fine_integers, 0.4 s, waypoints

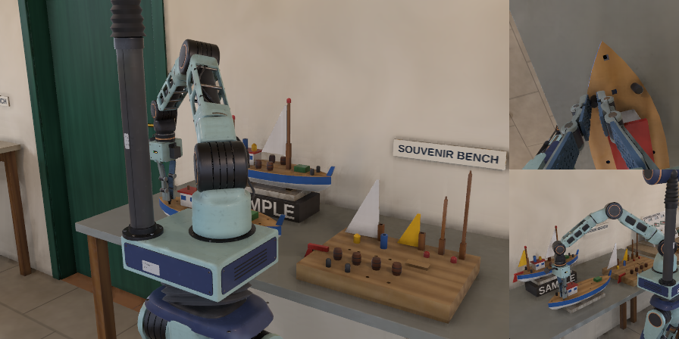R 366 494 85, 0 0 -100, 100 0 0, 12. Base. Camera -812 -680 609, 79 55 -26, 57 -82 -1
36589,49366,8505,22220,22179,35,1236,0,0,0

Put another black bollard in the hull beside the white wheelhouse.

36601,49370,8029,22221,22186,55,653,-7,14,0
